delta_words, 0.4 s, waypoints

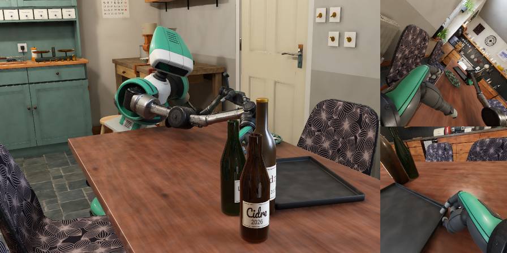R 185 469 1308, 27 74 -61, -91 0 -40, 0, tips 3 39 120, 18 58 123, 6 44 65, -10 40 58, -21 40 53. L 204 383 1960, -38 13 -92, -92 3 39, 96, tips 15 12 123, 21 -106 124, 4 -106 125, -13 -107 122, -28 -104 102. Camera 1238, -1 25 97, 100 3 0

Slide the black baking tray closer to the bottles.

R right 9 down 6 near 3 tipnear 2 tipright 1 open 9t512490504i498507502m500500504r500501503l500500503 L right 1 down 1 near 1 tipaway 0
